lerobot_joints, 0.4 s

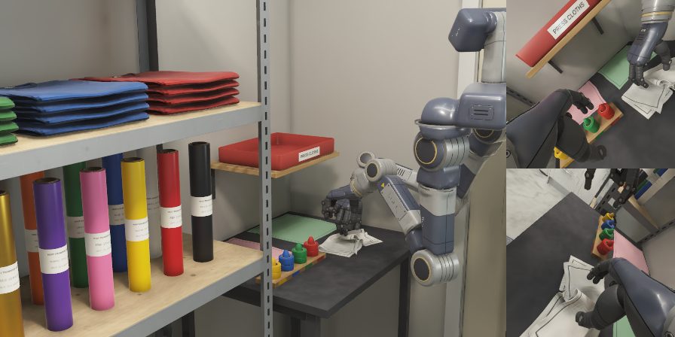R joints 17 33 -20 74 47 -96 -73, 505 -129 818, 0 0 -100, 13 99 0, 60, tips 15 9 125, 23 84 126, 6 84 125, -10 41 66, -21 39 59. L joints -20 4 -6 124 -12 -80 13, 433 73 915, 21 -3 -98, -96 16 -21, 68, tips 15 -5 124, 24 -88 125, 6 -88 125, -10 -40 67, -21 -39 60. Torso joints 574. Base. Camera -461 1659 1490, 59 -77 -22, -80 -61 -2
{"right_j1.pos": 17.3, "right_j2.pos": 32.8, "right_j3.pos": -20.2, "right_j4.pos": 73.7, "right_j5.pos": 47.4, "right_j6.pos": -95.5, "right_j7.pos": -73.1, "right_grip.pos": 63, "right_thumb_x.pos": 14.8, "right_thumb_y.pos": 9.0, "right_thumb_z.pos": 124.7, "right_index_x.pos": 23.4, "right_index_y.pos": 84.2, "right_index_z.pos": 125.7, "right_middle_x.pos": 6.3, "right_middle_y.pos": 84.3, "right_middle_z.pos": 125.3, "right_ring_x.pos": -9.6, "right_ring_y.pos": 40.6, "right_ring_z.pos": 66.4, "right_little_x.pos": -21.3, "right_little_y.pos": 39.4, "right_little_z.pos": 59.5, "left_j1.pos": -19.9, "left_j2.pos": 3.7, "left_j3.pos": -5.8, "left_j4.pos": 124.4, "left_j5.pos": -12.1, "left_j6.pos": -80.3, "left_j7.pos": 13.0, "left_grip.pos": 71, "left_thumb_x.pos": 14.9, "left_thumb_y.pos": -5.3, "left_thumb_z.pos": 124.3, "left_index_x.pos": 23.8, "left_index_y.pos": -88.4, "left_index_z.pos": 125.5, "left_middle_x.pos": 6.0, "left_middle_y.pos": -88.4, "left_middle_z.pos": 125.5, "left_ring_x.pos": -10.0, "left_ring_y.pos": -40.2, "left_ring_z.pos": 66.5, "left_little_x.pos": -20.8, "left_little_y.pos": -38.8, "left_little_z.pos": 59.6, "t1.pos": 573.9, "forward.pos": 0.0, "left.pos": 0.0, "turn_left.pos": 0.0}

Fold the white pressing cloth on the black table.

{"right_j1.pos": 17.9, "right_j2.pos": 30.9, "right_j3.pos": -20.4, "right_j4.pos": 75.4, "right_j5.pos": 46.6, "right_j6.pos": -94.4, "right_j7.pos": -74.2, "right_grip.pos": 55, "right_thumb_x.pos": 14.8, "right_thumb_y.pos": 12.1, "right_thumb_z.pos": 124.7, "right_index_x.pos": 23.4, "right_index_y.pos": 83.2, "right_index_z.pos": 125.7, "right_middle_x.pos": 6.3, "right_middle_y.pos": 82.3, "right_middle_z.pos": 125.3, "right_ring_x.pos": -9.6, "right_ring_y.pos": 40.6, "right_ring_z.pos": 66.5, "right_little_x.pos": -21.1, "right_little_y.pos": 39.5, "right_little_z.pos": 59.5, "left_j1.pos": -19.9, "left_j2.pos": 3.7, "left_j3.pos": -5.9, "left_j4.pos": 124.4, "left_j5.pos": -12.1, "left_j6.pos": -80.3, "left_j7.pos": 13.0, "left_grip.pos": 71, "left_thumb_x.pos": 15.0, "left_thumb_y.pos": -5.0, "left_thumb_z.pos": 124.3, "left_index_x.pos": 23.7, "left_index_y.pos": -88.6, "left_index_z.pos": 125.5, "left_middle_x.pos": 6.1, "left_middle_y.pos": -88.9, "left_middle_z.pos": 125.5, "left_ring_x.pos": -9.9, "left_ring_y.pos": -40.2, "left_ring_z.pos": 66.3, "left_little_x.pos": -21.4, "left_little_y.pos": -38.9, "left_little_z.pos": 59.1, "t1.pos": 573.9, "forward.pos": 0.0, "left.pos": -0.2, "turn_left.pos": 0.0}
